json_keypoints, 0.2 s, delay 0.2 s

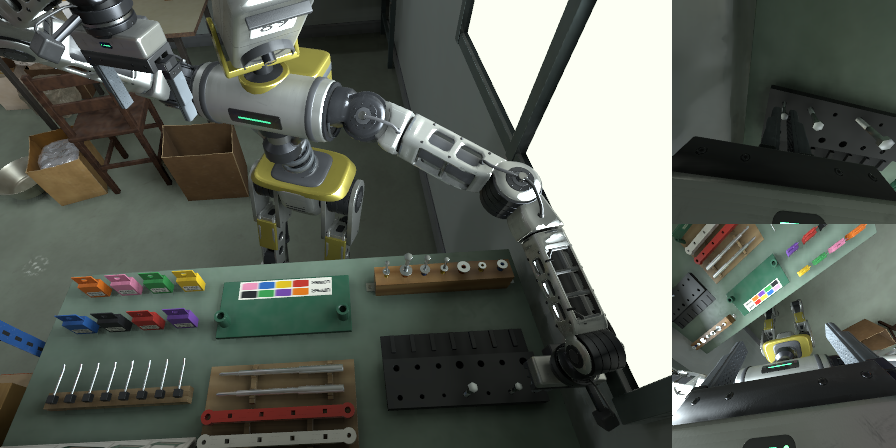R 275 -51 544, 0 0 -100, 0 -100 0, 110. L 347 668 74, 0 0 -100, 37 -93 0, 10. Base. Camera 634 390 881, -54 -24 -81, -33 94 -6
{"right": {"points": [274.8, -51.4, 664.4, 274.8, 13.7, 544.4, 274.4, -116.3, 544.4]}, "left": {"points": [347.5, 667.7, 193.9, 353.0, 653.7, 73.9, 341.9, 681.8, 73.9]}, "base": [0.0, 0.0, 0.000]}

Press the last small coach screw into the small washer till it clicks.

{"right": {"points": [274.6, -51.5, 664.4, 274.7, 13.6, 544.5, 274.2, -116.4, 544.4]}, "left": {"points": [345.6, 665.9, 234.9, 349.4, 656.6, 114.9, 341.9, 675.3, 114.9]}}
